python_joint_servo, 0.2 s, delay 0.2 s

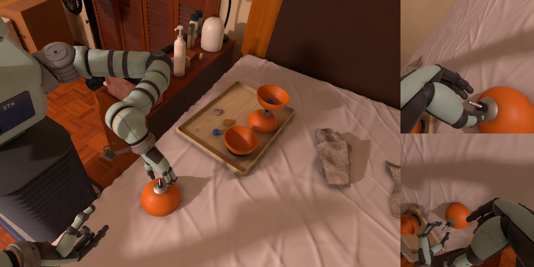R joints 78 56 -30 99 -99 82 -66, 600 -53 203, 0 100 0, 18 0 -98, 45, tips 13 0 105, 13 78 106, 5 37 63. L joints 97 62 -63 114 89 -105 111, 602 138 101, 0 0 -100, -100 -9 0, 32, tips 13 -17 105, 18 -62 106, 3 -62 106. Torso joints 81. Base. Camera 837 -127 687, -29 61 -74, 85 52 9
right.servo_j([1.364, 0.975, -0.531, 1.724, -1.727, 1.425, -1.157])
right.gripper.move(0.045)
right.move_thumb(0.013, 0.000, 0.105)
right.move_index(0.013, 0.078, 0.106)
right.move_middle(0.005, 0.037, 0.063)
left.servo_j([1.691, 1.086, -1.094, 1.993, 1.562, -1.833, 1.945])
left.gripper.move(0.032)
left.move_thumb(0.013, -0.017, 0.105)
left.move_index(0.018, -0.062, 0.106)
left.move_middle(0.003, -0.062, 0.106)
torso.move(0.081)
base.move(0.000, 0.000, 0.000)

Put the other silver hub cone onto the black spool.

right.move_index(0.013, 0.079, 0.106)
left.servo_j([1.712, 1.240, -1.048, 2.038, 1.666, -1.846, 1.921])
left.gripper.move(0.037)
left.move_thumb(0.013, -0.015, 0.105)
left.move_index(0.018, -0.064, 0.106)
left.move_middle(0.003, -0.065, 0.106)
